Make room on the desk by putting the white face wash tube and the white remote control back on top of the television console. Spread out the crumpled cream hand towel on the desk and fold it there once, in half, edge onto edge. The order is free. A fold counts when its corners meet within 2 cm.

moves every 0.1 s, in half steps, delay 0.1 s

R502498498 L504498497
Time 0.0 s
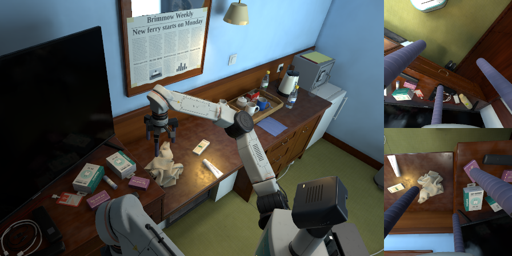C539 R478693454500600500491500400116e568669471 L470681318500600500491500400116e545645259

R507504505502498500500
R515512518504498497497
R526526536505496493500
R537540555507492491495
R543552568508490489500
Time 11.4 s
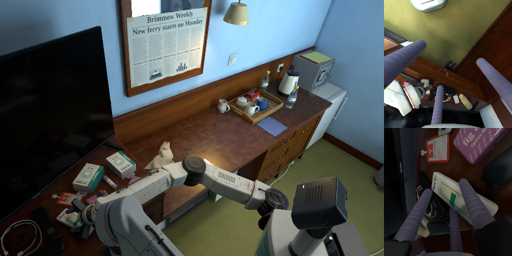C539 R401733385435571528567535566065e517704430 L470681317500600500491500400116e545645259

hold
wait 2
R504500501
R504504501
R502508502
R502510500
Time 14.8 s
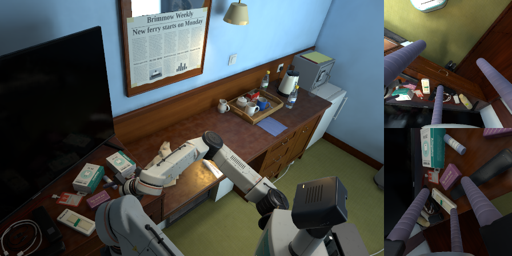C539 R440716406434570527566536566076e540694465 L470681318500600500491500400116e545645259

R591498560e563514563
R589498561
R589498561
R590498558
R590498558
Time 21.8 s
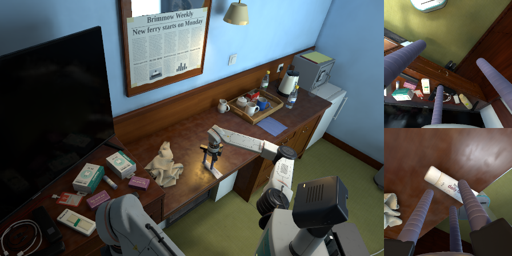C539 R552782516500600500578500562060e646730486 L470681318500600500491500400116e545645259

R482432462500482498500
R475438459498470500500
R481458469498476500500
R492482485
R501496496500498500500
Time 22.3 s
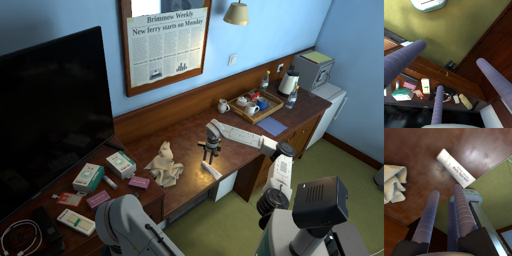C539 R547770508500600500567500574035e642726488 L470681318500600500491500400116e545645260

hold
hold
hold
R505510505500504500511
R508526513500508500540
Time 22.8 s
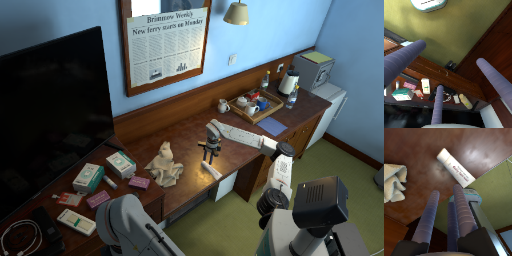C539 R548771509500600500568500573035e642727488 L470681318500600500491500400116e545645259

R512546524500512500500
R513560530500516500540
R512564526500514502520
R509562517502510502500
R505560507
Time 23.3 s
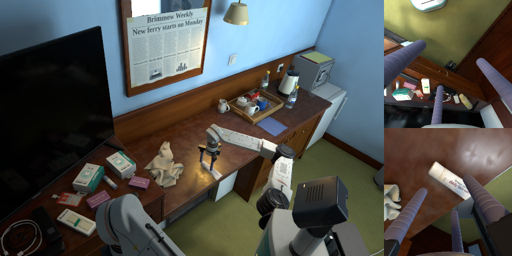C539 R551787516500600500576500565085e644731486 L470681318500600500491500400116e545645259

R502556500
R502546498
R502534500
R502516500
hold
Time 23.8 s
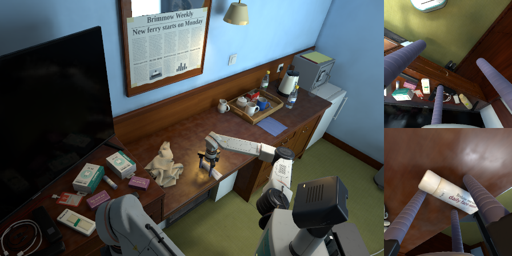C539 R551799516500600500576500565085e644734486 L470681318500600500491500400116e545645259

R502498498
R502498498500500500460
R502498498500500500460
R502498498500500500460
R502498498500500500460
R502498498500500500473
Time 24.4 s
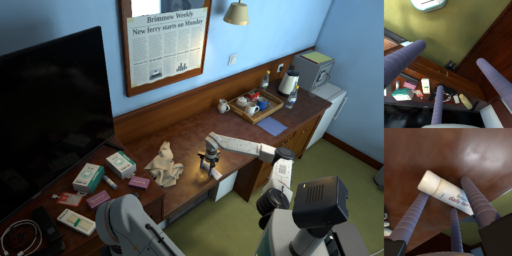C539 R551799516500600500576500565059e645734486 L470681318500600500491500400116e545645259

hold
hold
hold
R501480496
R503460491
R502436486
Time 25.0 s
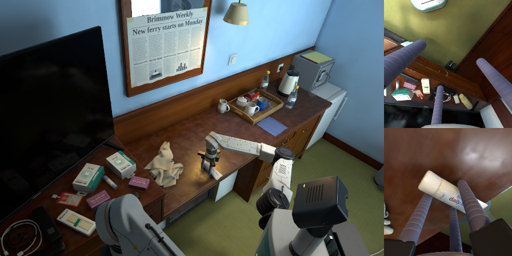C539 R551793515500600500576500565058e645733486 L470681318500600500491500400116e545645260

R499420480
R494416473500498498500
R488420465500492498500
R480428461500480500500
R475434457500468500500
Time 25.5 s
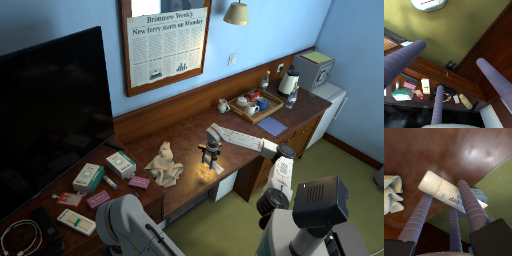C539 R547773507500600501569500572058e643729487 L470681318500600500491500400116e545645259

R470440452498464498500
R465444449498462498500
R461446447500462500500
R461448446500464500500
R461448446500464500500
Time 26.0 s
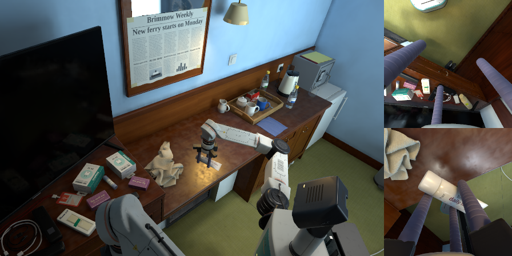C539 R538760495500600500543499591058e632723492 L470681318500600500491500400116e545645259

R461448446500462500500
R463448445498462500500
R463446445498462500500
R461446447500464500500
R461448447500464500500
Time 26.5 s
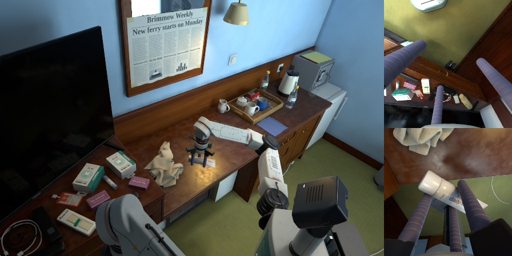C539 R526744479500600500504500600058e616719495 L470681318500600500491500400116e545645259

R463448445500462500500
R463448447500464500500
R466454453500468500500
R471460458500472502500
R476464463500476502500
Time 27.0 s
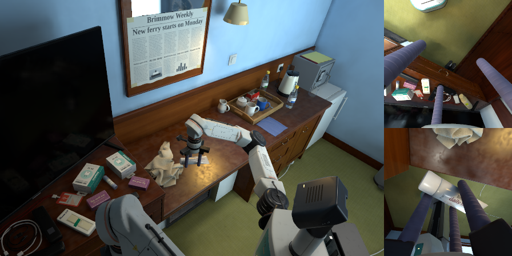C539 R516733466500600501473499596058e599716496 L470681318500600500491500400116e545645259

R481468469500478500500
R481470471500480500500
R481472473500482500500
R481472471500482500500
R474466462500474500500
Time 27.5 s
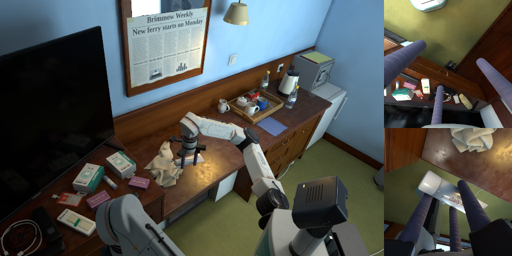C539 R510725458500600500455500589058e589710494 L470681318500600500491500400116e545645259

R463460449500466500500e451454484
R454466441500468502500e446448478
R449474435500476502500e443452475
R440490431498486500500e436458470
R431502426498496502500e428468465
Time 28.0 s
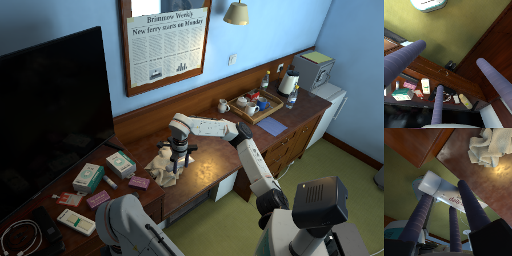C539 R495719441501600500436500577058e574697488 L470681318500600500491500400116e545645259

R427514423
R427520421
R429524422
R429522424
R436526431
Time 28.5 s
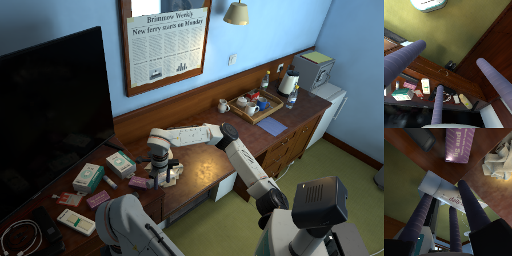C539 R475725421500600500436500577058e553694476 L470681318500600500491500400116e545645259

R446530440
R463538459
R480546477
R495544493
R502536498
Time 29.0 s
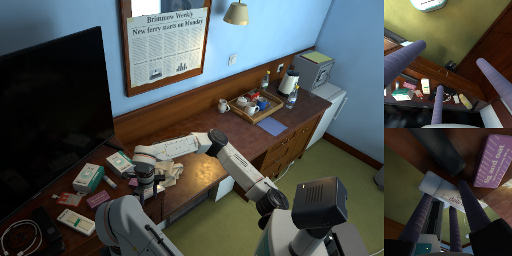C539 R468736413500600500436500577058e544699470 L470681318500600500491500400116e545645259

R504520499500500500500
hold
hold
hold
hold
R502502500
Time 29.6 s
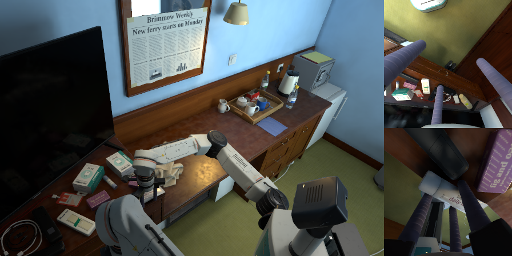C539 R468738413500600500436500577058e544700471 L470681318500600500491500400116e545645259

R502506498
R502508498
R502510498e493512497
R502510500e494516499
R502498500e498500498
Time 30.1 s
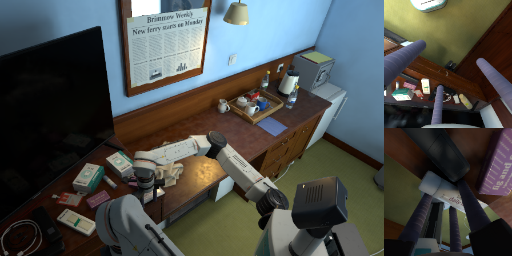C539 R468740413500600501436499577058e543702471 L470681318500600500491500400116e545645259

hold
hold
hold
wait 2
R504498497500500500510
hold
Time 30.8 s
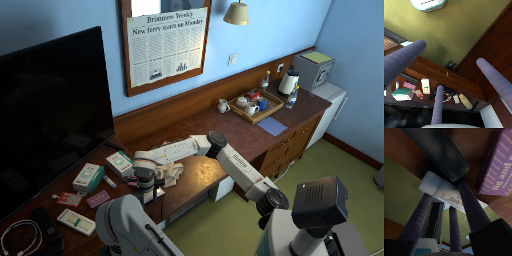C539 R468740413500600500436500577060e544701471 L470681318500600500491500400116e545645259

R502498500
hold
R502492500
R502478498
R504458501
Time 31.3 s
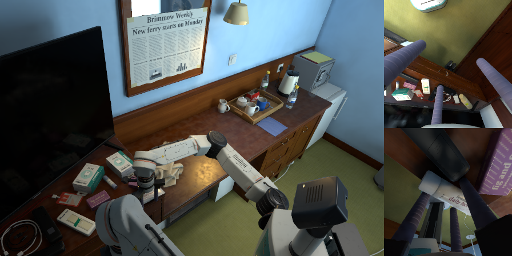C539 R468739413500600500436500577068e544700471 L470681318500600500491500400116e545645259

R510438511
R520426523
R532434548
R543450568
R554470583
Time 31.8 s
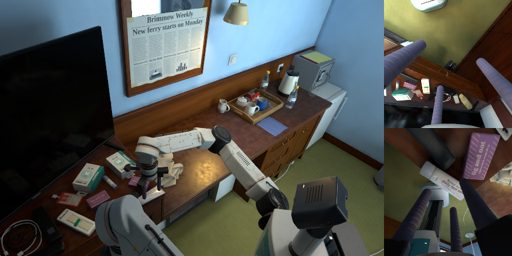C539 R473723421500600500436500577068e552691475 L470681317500600500491500400116e545645259

R557484588
R555492590
R549498591
R541508595502500500500
R530520597504502501500e549526527
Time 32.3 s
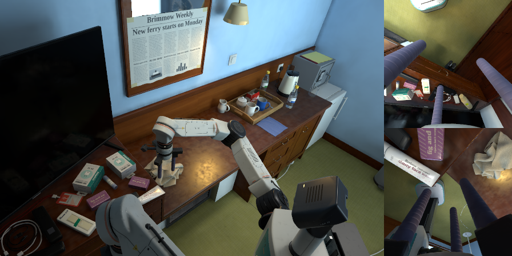C539 R487721446499600500436500577068e572694486 L470681318500600500491500400116e545645259

R515532595506502501500e538532522
R503544595507500503497
R496548592507500503500
R496548592507502503500
R496548592507502505500
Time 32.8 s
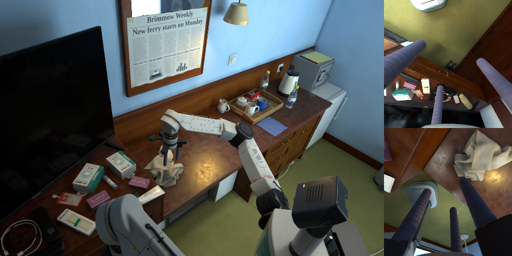C539 R488733476497600504437495578065e582702492 L470681318500600500491500400116e545645259

R494550592507500505500
R494550592507500505500
R494548590507502505500
R494548590507502505500
R494550592507500505500
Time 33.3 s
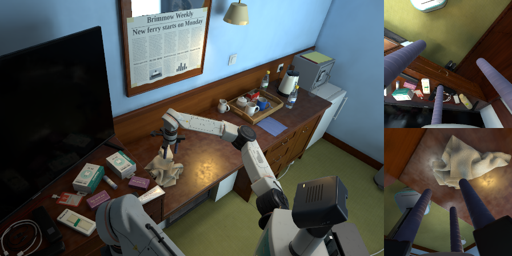C539 R486746499493599509438489578065e586708494 L470681318500600500491500400116e545645259

R494548592507500505500
R494548590507502505500
R494548590507502507500
R494548592507500507500
R494548592507500505500
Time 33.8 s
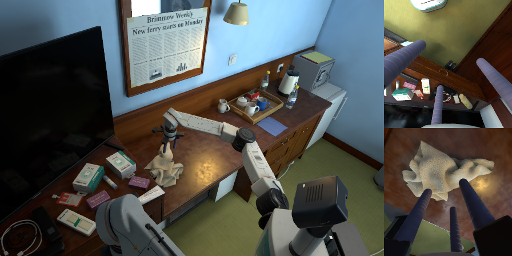C539 R484762528489598514439482577065e586712494 L470681318500600500491500400116e545645259

R492548590507502505497e471518497
R492548590507502507500e469516495
R493552596507502507500e460516492
R494548592507500507500
R493546582507500505500
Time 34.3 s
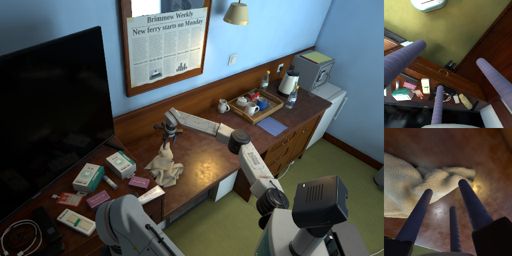C539 R483777553486597519441476577062e577715492 L470681318500600500491500400116e545645259

R495548568507500505500
R493552548505500505500
R497554529
R498554512
R498546502
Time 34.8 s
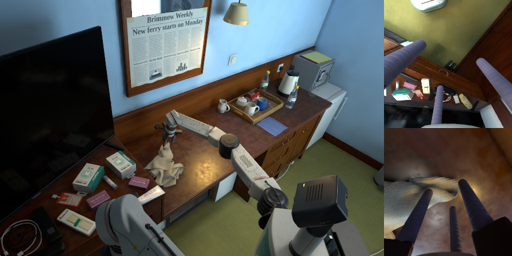C539 R482790566484596521442473577062e566721488 L470681318500600500491500400116e545645259

R499534496502500502485
R501518496
R502508498502500500472
R502508500
hold
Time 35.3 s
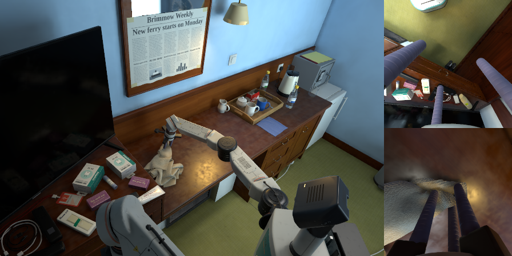C539 R481796566483596522442472576034e566723488 L470681317500600500491500400116e545645259

hold
hold
hold
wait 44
R504506499502500500490
R504506499502500500490
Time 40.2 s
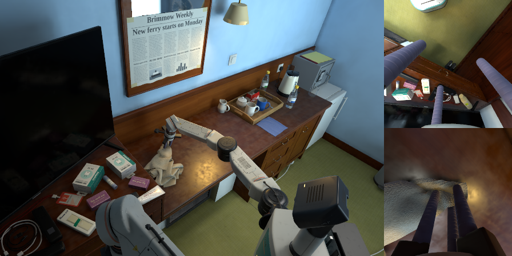C539 R481796566483596522442472576034e566723488 L470681318500600500491500400116e545645259

R504508501500502498490
hold
R502506500502500498490
R502506500504500497490
R504506499502500500492
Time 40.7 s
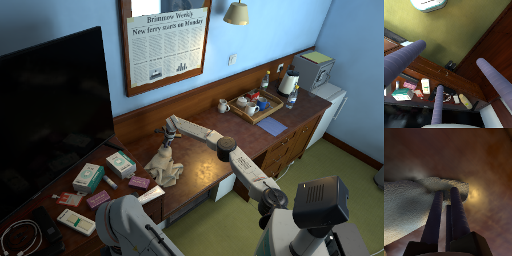C539 R481797566483596521442473577016e565723488 L470681318500600500491500400116e545645259

R504506501502500500492
R504506501502500498494
R504506499502500498494
R504506499500500498495
R504506499500500500495
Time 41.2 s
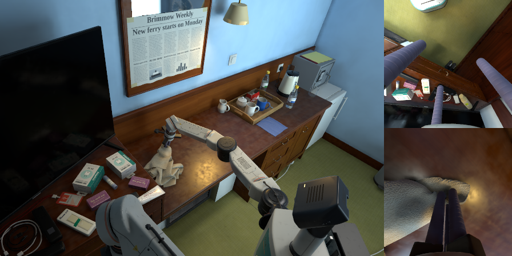C539 R481797566483596522442472577011e565724488 L470681318500600500491500400116e545645259

R504506499502500500495
hold
hold
hold
hold
R506490501
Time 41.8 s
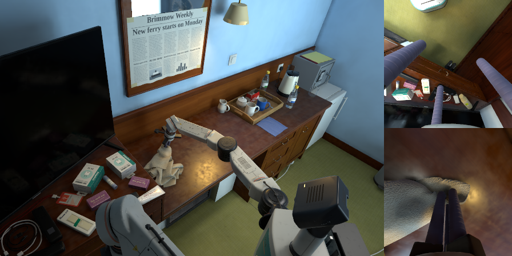C539 R481797566483596522442472576010e566723488 L470681318500600500491500400116e545645259

R507470503500500498500
R509440503
R510410500500500498500
R516394501
R521392503500500498500
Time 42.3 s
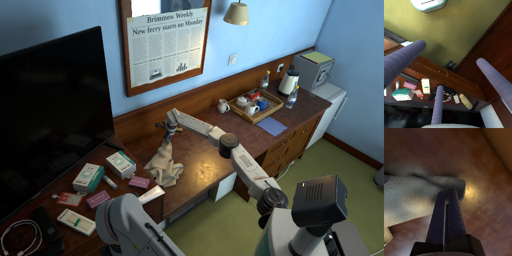C539 R483780568484596522442473577010e568716489 L470681318500600500491500400116e545645259

R530396507502500500500
R538400510506502499500
R547402513508502501500
R551404512511500502500
R555406513511500502500
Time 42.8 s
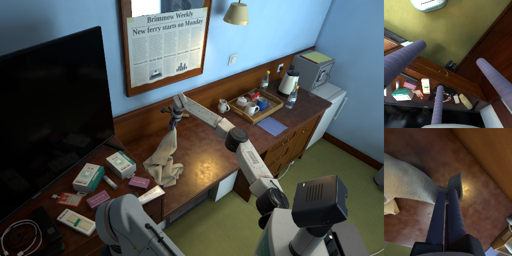C539 R495750572482594529443467575010e580708492 L470681318500600500491500400116e545645259

R555406513511500502500
R555406513510500500500
R555408513510502500500
R555406515511502502500
R557406515511500502500
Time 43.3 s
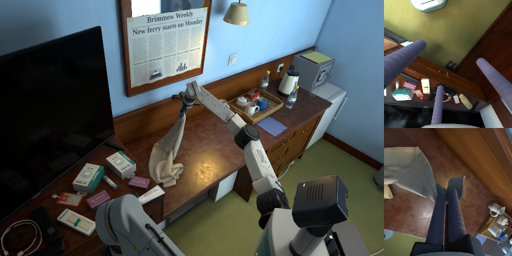C539 R510725577480590538444458572010e592705494 L470681318500600500491500400116e545645259

R557406513512500502500
R557406513512502500500
R559408517512502500500
R559408517514502500500
R564410518518502499500
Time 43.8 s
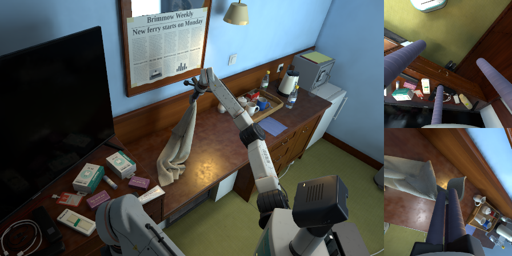C539 R524703581479586547446450567010e597701494 L470681318500600500491500400116e545645259

R566410520520502497500
R568412519520502497500e504488497
R568412519520504497500e501490496
R570412519520504497500e497486496
R570410517522504497500e499484496
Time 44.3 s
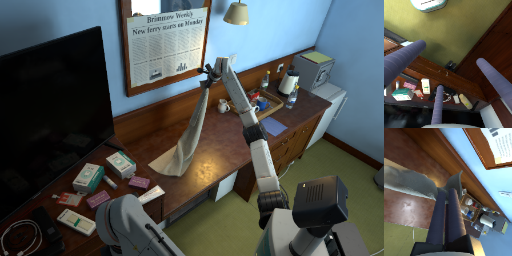C539 R542680587481577561446439559009e600699493 L470681318500600500491500400116e545645259

R568412518522504497500e499478496
R568410519522502497500e495476495
R568410519520502497500e494470491
R568410518520504497500e494468489
R568408518522504498500e494466489
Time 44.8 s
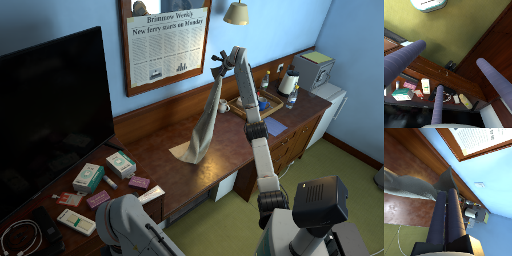C539 R561657593484565574447431549009e600692491 L470681318500600500491500400116e545645259

R568408518524504496500e496466486
R568406518525504494500e496466486
R566404518529506493500e496476488
R566404518531506493500e498480488
R566404518531506493500
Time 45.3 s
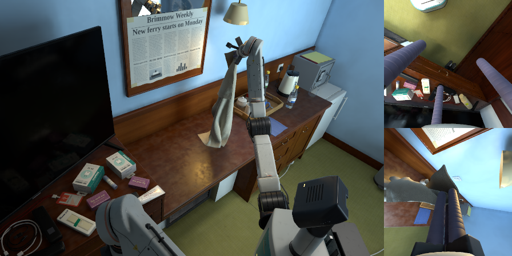C539 R579633599489547588445424534009e600683488 L470681318500600500491500400116e545645259

R565402516533508493500
R565402516533508493500e500470486
R563406516531506493500e497464480
R555412512529506493500
R542432507523506494500
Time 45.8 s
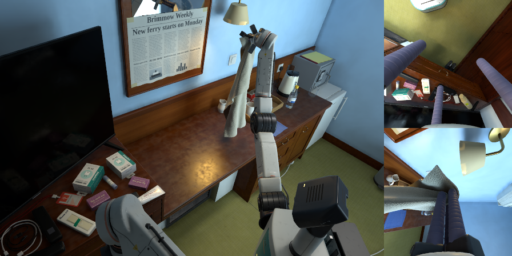C539 R598608605497521598442420515009e601672482 L470681318500600500491500400116e545645259

R527452504516504497500
R512474500
R504488497504500499500
hold
hold
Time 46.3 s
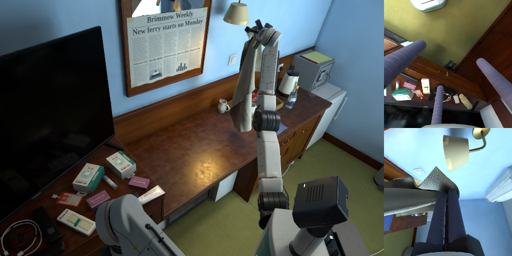C539 R600604606498516599441420512009e602668480 L470681318500600500491500400116e545645259

hold
hold
R503496493
R503496493
hold
